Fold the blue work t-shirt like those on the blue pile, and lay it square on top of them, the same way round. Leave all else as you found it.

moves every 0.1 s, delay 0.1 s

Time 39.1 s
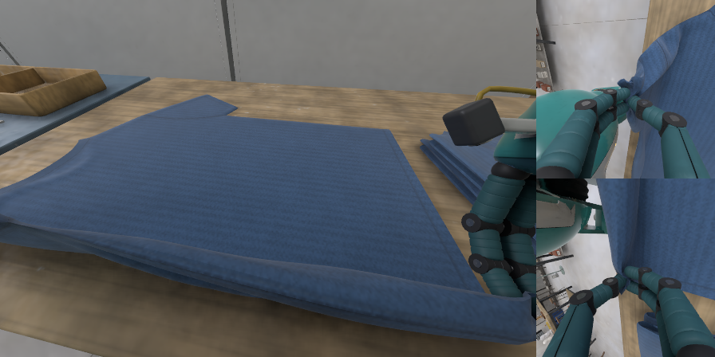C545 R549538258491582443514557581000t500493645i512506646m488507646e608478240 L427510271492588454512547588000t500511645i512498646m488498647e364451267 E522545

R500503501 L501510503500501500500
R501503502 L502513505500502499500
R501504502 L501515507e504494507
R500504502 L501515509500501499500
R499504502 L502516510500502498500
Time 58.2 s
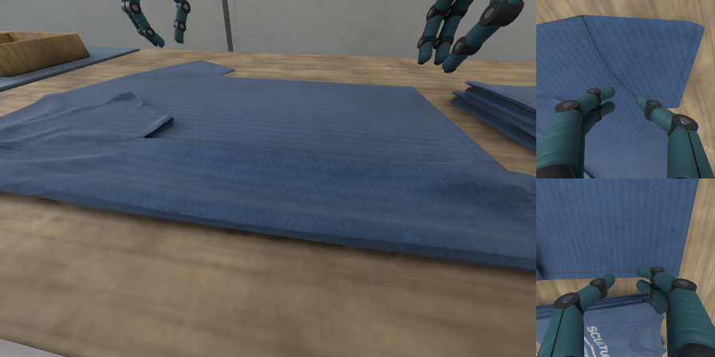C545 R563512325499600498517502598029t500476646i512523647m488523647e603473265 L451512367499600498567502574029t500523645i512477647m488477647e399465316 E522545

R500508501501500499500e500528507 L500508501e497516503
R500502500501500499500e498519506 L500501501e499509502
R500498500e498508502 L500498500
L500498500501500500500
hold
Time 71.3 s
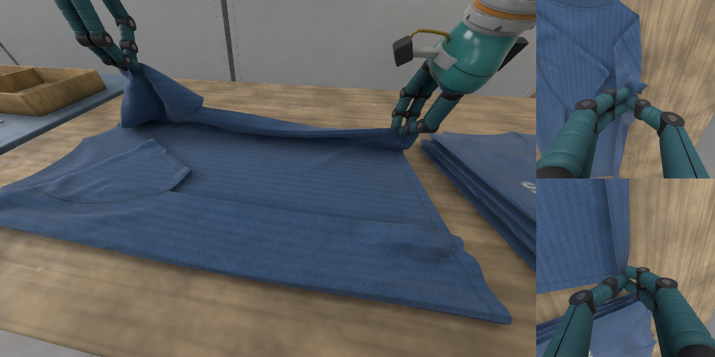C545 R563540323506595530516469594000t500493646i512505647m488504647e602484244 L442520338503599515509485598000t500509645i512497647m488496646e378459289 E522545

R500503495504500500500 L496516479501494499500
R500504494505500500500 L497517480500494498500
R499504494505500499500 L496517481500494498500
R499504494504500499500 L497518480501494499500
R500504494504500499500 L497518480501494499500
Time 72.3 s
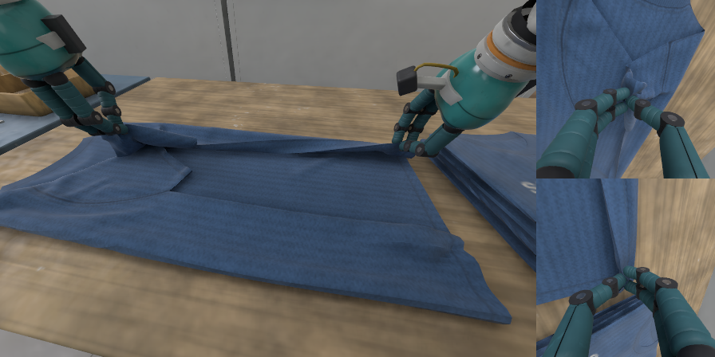C545 R562544316509589545515454587000t500493646i512505647m488504647e608490235 L438538317504598518486483598000t500509645i512498646m488496646e370457279 E522545

R500505493504500500500 L496515480500493499500
R500504493504500499500 L497514481499493499500
R500504493504500499500 L497512482499494499500
R499503494503500500500 L498510484500495499500
R500503496502500500500 L499507488500496499500
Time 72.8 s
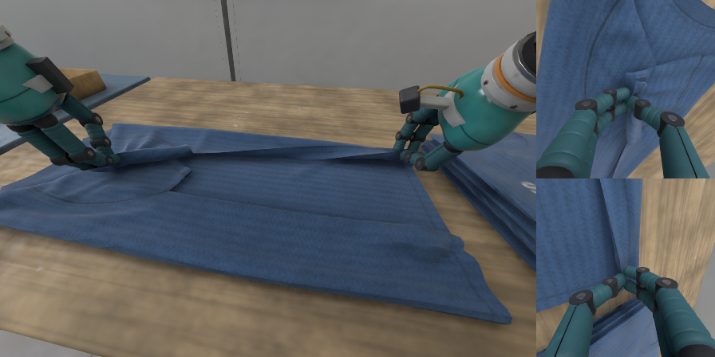C545 R562546313509585551515448584000t500493646i512505647m488504647e610492232 L436545307504598517475484596000t500509645i512498646m488496646e369457277 E522545

R500502498 L499505492500497500500
hold
L500501499
R500500500
hold
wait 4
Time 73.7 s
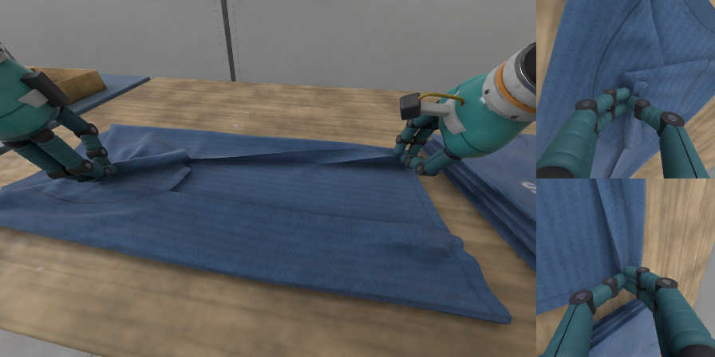C545 R562547312509585552515447584000t500493646i512505647m488504647e610493230 L436547305503598518472484595000t500509645i512498646m488496646e368458277 E522545

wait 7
R500500497 L500501497499499500500
R499501494 L500501495497499500500
R499501493 L499501495496499500500
R498501493 L499501496496499500500
R499501493 L499501495496499501500
R499502493 L500502495497499501500
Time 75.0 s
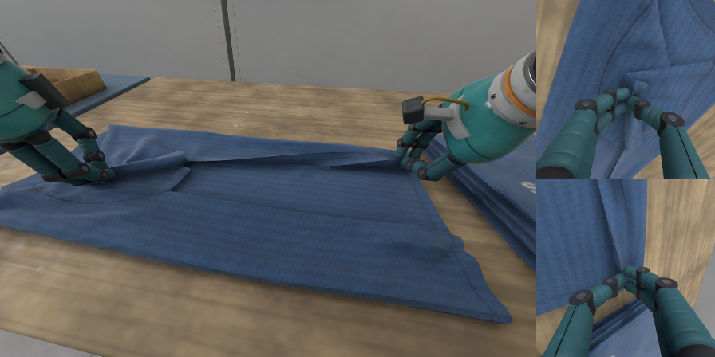C545 R561547309509585552515447583000t500493646i512505647m488504647e611494229 L436547302503599512470489595000t500509645i512498646m488496646e369458277 E522545

R499502494 L500502495497499500500
R499501494 L499501495497499500500
L499500497
L500500499499499500500
R500501500
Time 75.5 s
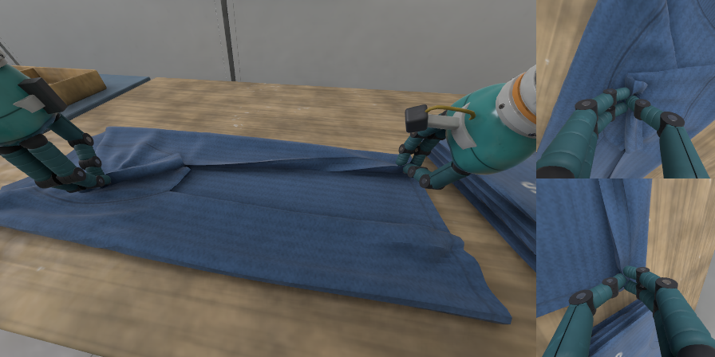C545 R560548307509585552515447583000t500493646i512505647m488504647e612494227 L435548300502600508469493595000t500509645i512498646m488496646e369458277 E522545

hold
hold
hold
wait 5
R500499500497500500500t500519489i500485492m500485492 L500500500499500501500t500482490i500514492m500513493
R500497500493500501500t500504495i500499496m500499496 L500499499498500501500t500495496i500500497m500500497
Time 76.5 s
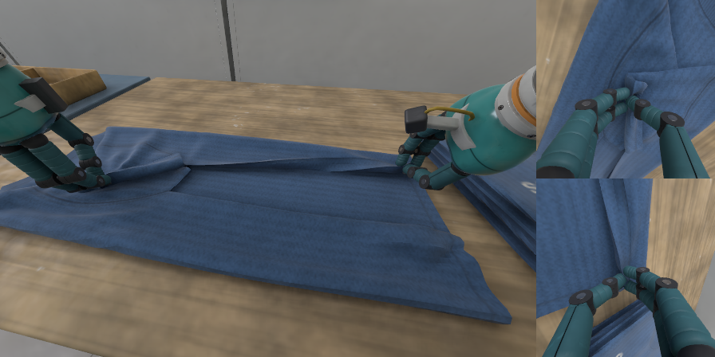C545 R560548307509586551515448584000t500493646i512505647m488504647e611494228 L435548300502600507468494595000t500509645i512498646m488496646e369459277 E522545

R500497500491500501500t500487499i500515499m500515499 L500499499498500500500t500511500i500484500m500484500
R500497500490500501500t500481501i500520500m500517500e497489511 L500499499498500500500t500517501i500483500m500482500
R499498500490500502500t500479502i500521501m500521501 L500499499497500500500t500520502i500477501m500479502
R499498500491500502500t500489501i500511501m500512501 L500498499497500500500t500511501i500487501m500488501
R499499500491500502500t500497500 L500499500498500501500t500504500
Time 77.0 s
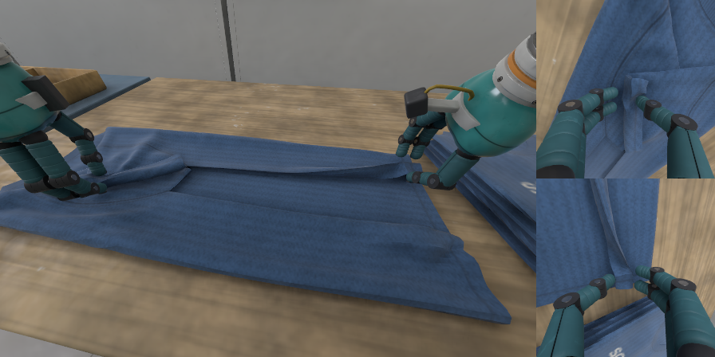C545 R560547306507593535516464592035t500473646i512525647m488524647e610490233 L436547299501600502468498595033t500527646i512476647m488476647e369459278 E522545

R500498500491500501500m500501500 L500499500498500501500m500499500
Lt500499500
hold
L501500499
R500500500
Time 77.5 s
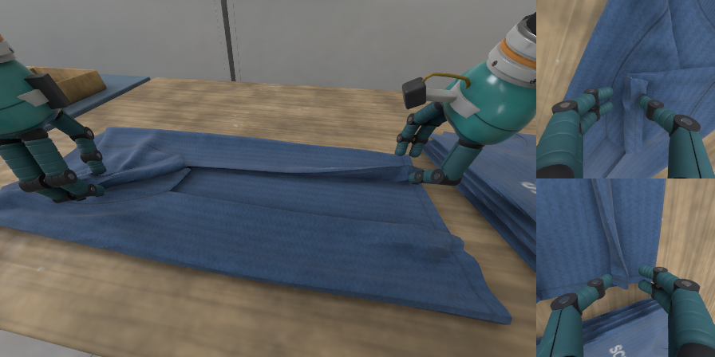C545 R560547306506596528516471594035t500473646i512526647m488525647e608488236 L436547299501600501468500595034t500526646i512475647m488475647e369460278 E522545

hold
R499500500497500501500 L502499503499500499500
R499500500493500502500 L507496507496500498500
R499500501490500502500 L510495511494499498500
R498500501489500501500 L510496512494499498500
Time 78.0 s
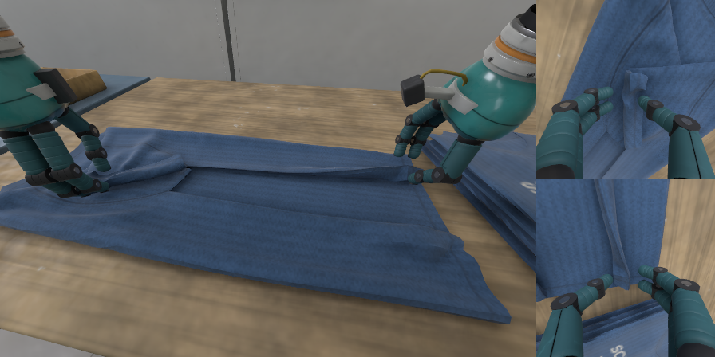C545 R560547306504598520517480597035t500473646i512526647m488525647e607488238 L438546302503600496468505595034t500526646i512475647m488475647e371462280 E522545

R498499501489500501500 L509497510494498498500
R498499500489500502500 L507499508494498498500
R498499500489500502500 L506500505494499498500
R499501500489500502500 L505502503494500498500
R499501500489500502500 L505505502494500498500
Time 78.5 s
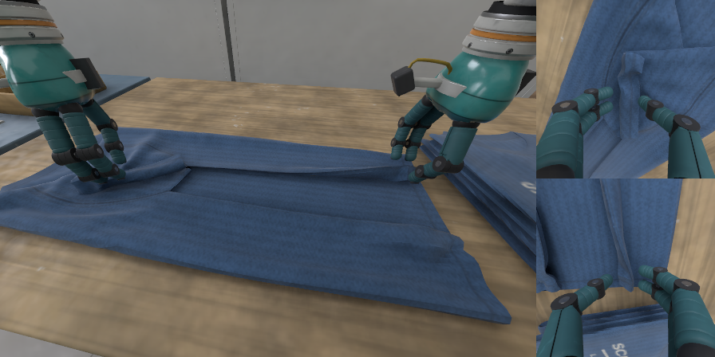C545 R559546305501600501517499599035t500473646i512526647m488525647e602487243 L442545305506599486466516593034t500526646i512475647m488475647e373465284 E522545

R498500500489500502500 L504509501494500497500e504507505
R498500499491500501500 L503510499495500498500
R498502495 L503507494
R499502491 L504503490
R499502489 L504501488
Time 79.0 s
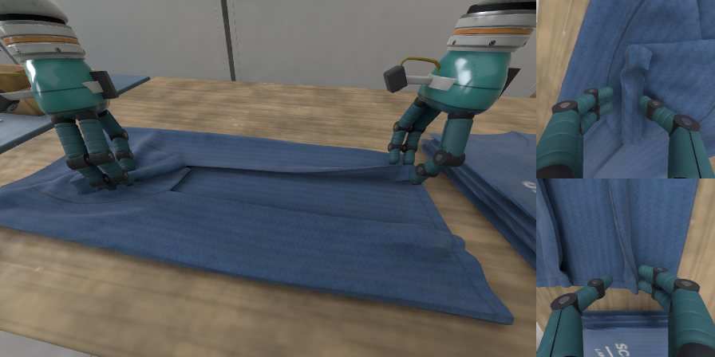C545 R558547303498599487517513598035t500473646i512526647m488525647e598486247 L444549303509597478467524591034t500526646i512475647m488475647e375469286 E522545

R499502490 L504501488
R498502491 L504501488
R498502491 L505501488
R499501490e505498495 L506500488
R499501490 L506500488
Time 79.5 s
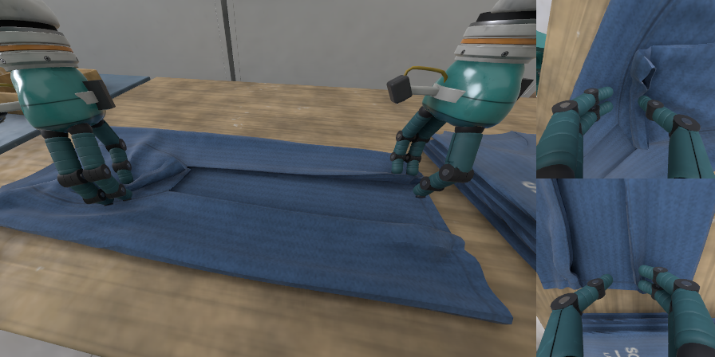C545 R557548298498599487517513598035t500473646i512526647m488525647e601487244 L447549296509597478467524591034t500526646i512475647m488475647e374470285 E522545

R499500490 L505500488
R498501490 L505501488
R499500490 L505500488
R498501490 L505500488
R497501490 L505500488
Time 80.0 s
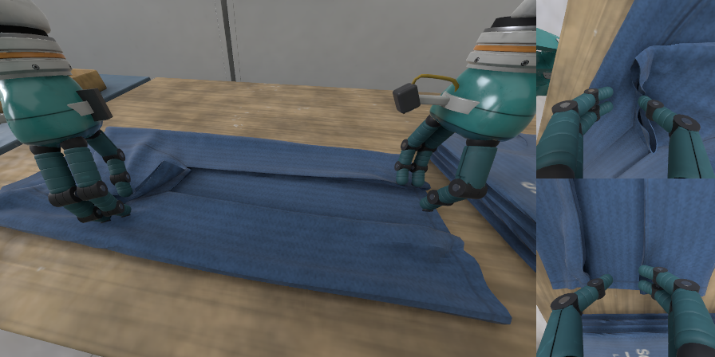C545 R556548293498599487517513598035t500473646i512526647m488525647e603488242 L449549290509597478467524591034t500526646i512475647m488475647e375471285 E522545

R498500492 L504500490
hold
hold
L500501500
hold
hold
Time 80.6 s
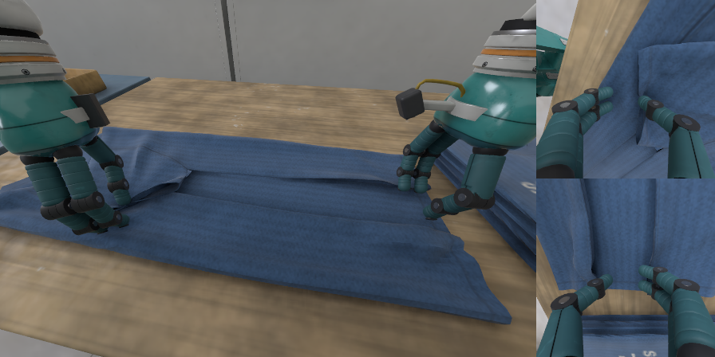C545 R555548291498599487517513598035t500473646i512526647m488525647e604488241 L450549287509597478467524591034t500526646i512475647m488475647e375472286 E522545

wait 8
R499496500500499500500 L500496503501501499500t500501500m500499500
R497492500501498500500 L500490506502504499500
R496486500502496500500 L501484509503506500500
R495483500502495500500 L501480511503508500500
R493479501502494501500 L502478513504511500500
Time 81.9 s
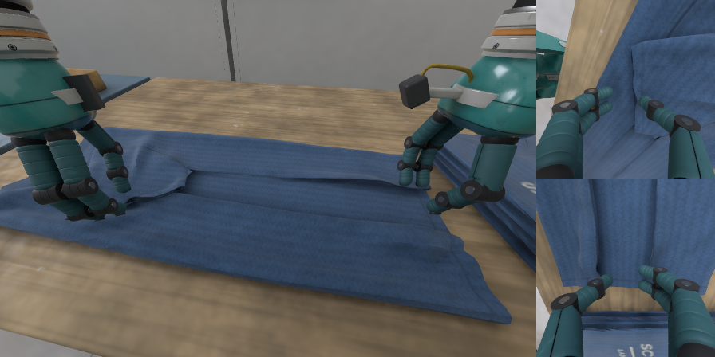C545 R554543291499599489512511599035t500473646i512526647m488525647e604486241 L451543291508598481475520595035t500527646i512475647m488474647e375469286 E522545

R490478501502492501500 L503478515505512500500
R488480502503491500500 L505481518506514500500
R486485502503490500500 L506486521505516499500
R485491502502490500500 L508491523504517499500
R485495502501489500500 L510493525503518500500
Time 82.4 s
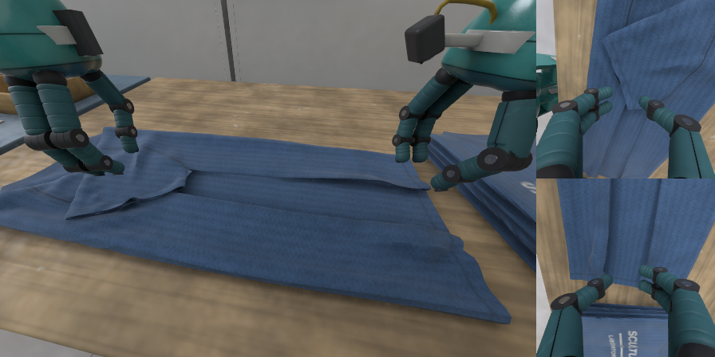C545 R547534292500600494495506600035t500473646i512526647m488525647e602482245 L453534301505599488501512599036t500527646i512475647m488474647e379467290 E522545

R484498502500489501500 L511495525503518500500
R484498503500489501500 L511495526503518500500
R483497502501489500500 L511495527502518500500
R483497502501489500500 L512496528502517500500
R482498502501489500500 L512497527503517499500
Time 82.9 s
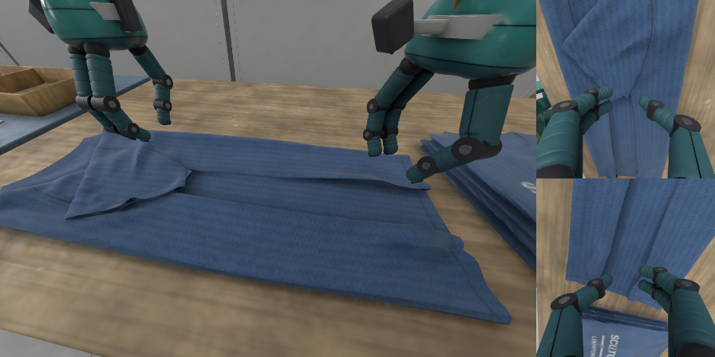C545 R538533293500600495475505597035t500473646i512526647m488525647e597481250 L460532315502600491534508594036t500527646i512475647m488474647e388472298 E522545

R482498503500489500500 L512498527503518499500
R481498503500490501500 L512498526503518500500
R481498503501490501500 L513497526503518500500
R480497502501489500500 L513497525503518500500
R480497502501489500500 L512498524503518499500
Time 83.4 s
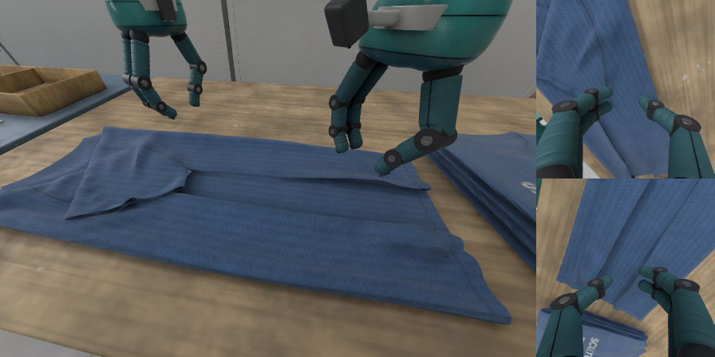C545 R528531295501600496456504590035t500473646i512526647m488525647e589480255 L466530329500600496563503578036t500527646i512475647m488474647e397474304 E522545

R479498502500489500500 L512498522503518499500
R479499503500489501500 L512498520503518500500
R478498503501489501500 L511499519503517500500
R478498502501489500500 L510501517503517500500
R477498502501489500500 L510500516502518499500
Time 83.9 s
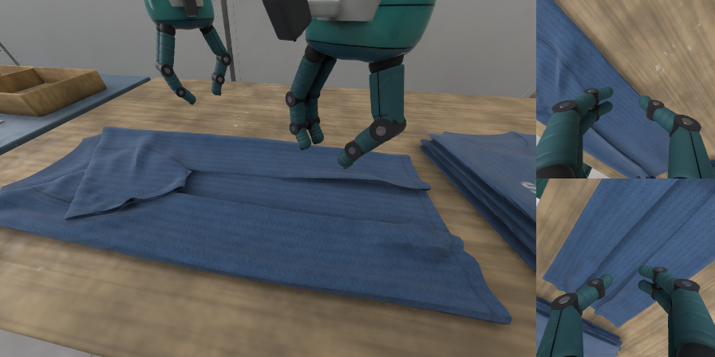C545 R517530296501600497438503579035t500473646i512526647m488525647e580479261 L473530340500600500585500553036t500527646i512475647m488474647e405475308 E522545

R477499503501489500500 L510499514501518499500
R476500503501489501500 L512499513500518500500
R474500503500489501500 L514500512500518501500
R474500504500490500500 L516500511501518500500
R474499504501490500500e478493508 L516501510501518500500
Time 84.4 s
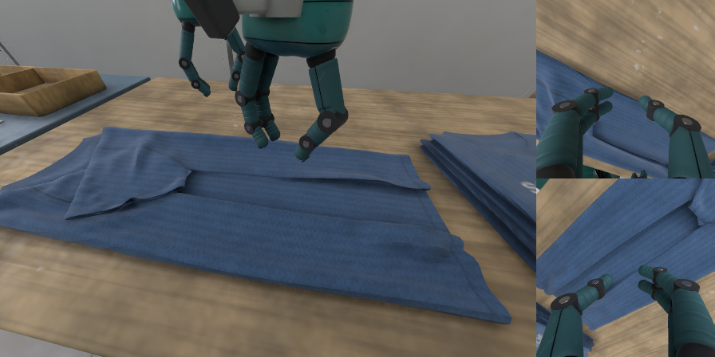C545 R504530298501600498424502565035t500473646i512526647m488525647e569478265 L480530347500600500598499522036t500527646i512475647m488474647e414475311 E522545

R474499503501489501500 L517500508500518500500
R474499503501489501500 L518500507500518500500
R473499503501489500500 L519499506501518500500
R472500502501490500500 L518500505501517500500
R474500502501490500500 L516500504500516500500
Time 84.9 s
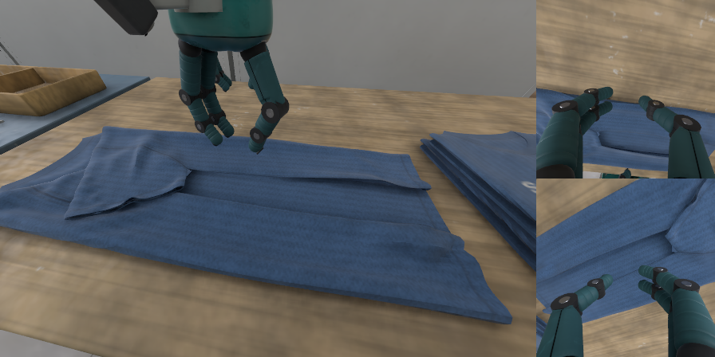C545 R491529300501600499413501550035t500473646i512526647m488525647e559476268 L488529351500600501600500491036t500527646i512475647m488474647e422475313 E522545

R477500502501491501500 L515500503500514500500
R481500502500493501500 L513500502500512500500
R484501502500494500500 L511500501500510500500
R487501502500495500500 L508500500500508500500
R490500501501497500500 L506499500501505500500
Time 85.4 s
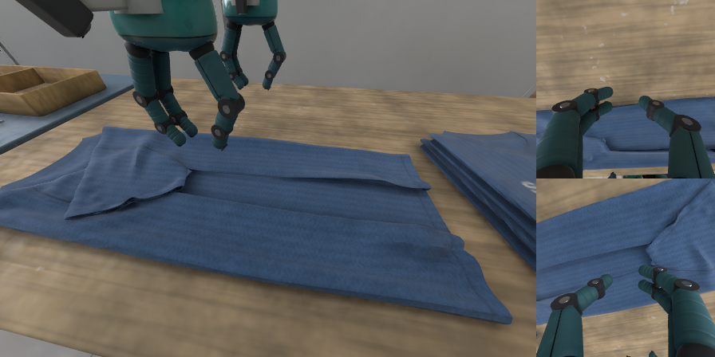C545 R479530301501600500407501536035t500473646i512526647m488525647e546475269 L496529352500600500595500467036t500527646i512475647m488474647e431474314 E522545

hold
R499500500 L501500500500501500500
hold
hold
hold
B499503501
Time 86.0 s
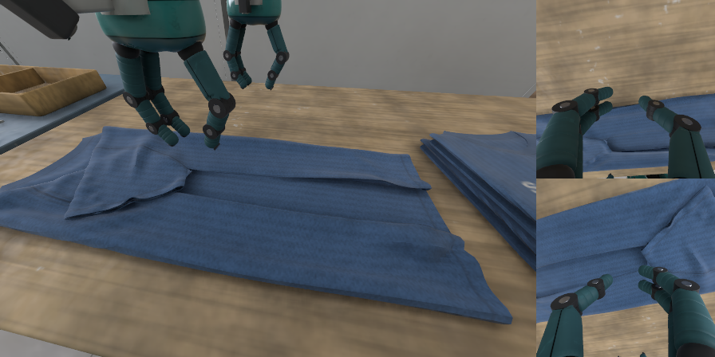C545 R478530301501600501407501536035t500473646i512526647m488525647e545474269 L496529352500600501594500465036t500527646i512475647m488474647e431474314 E522545

B497507504
B494513506
B492518509
R498500500 B490523511
B488526513
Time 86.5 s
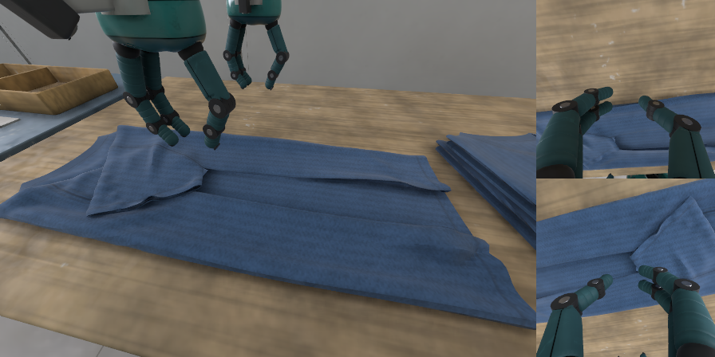C545 R478530301501600501407500536035t500473646i512526647m488525647e545474269 L496529352500600501594500465036t500527646i512475647m488474647e431474314 E522545

B486530514
B485533516
B484535517
B484536518
B483537518
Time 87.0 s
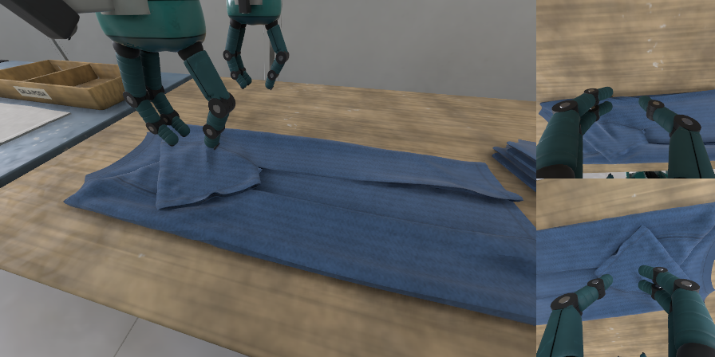C545 R478530301501600501407501536035t500473646i512526647m488525647e548474269 L496529352500600501594500465036t500527646i512475647m488474647e434474315 E522545

B484536518
B484535517
B485534516
B486532515
B487528514
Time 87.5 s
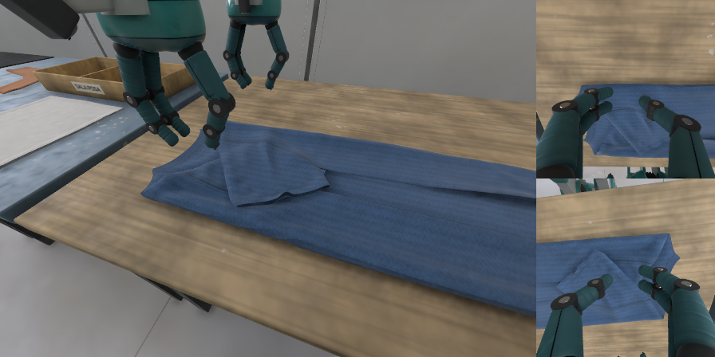C545 R478530301501600501407501536035t500473646i512526647m488525647e545474269 L496529352500600501594500465036t500527646i512475647m488474647e431474314 E522545

B489524512
L502500499500500500500 B491520510
B493515508
B495510505
B498505502
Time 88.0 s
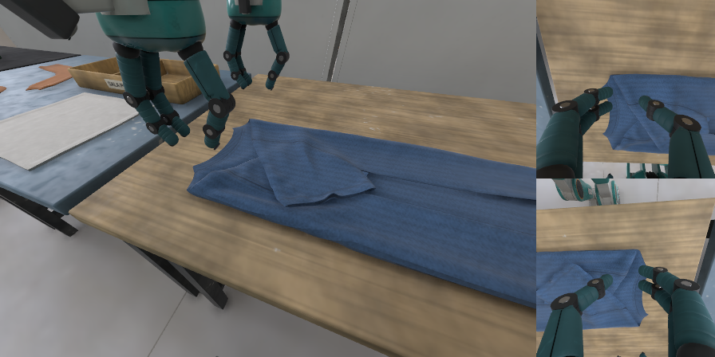C545 R478530301501600501407501536035t500473646i512526647m488525647e545474269 L497529352501600501594499465036t500527646i512475647m488474647e432474314 E522545

hold
hold
hold
hold
R499508500 L499508499
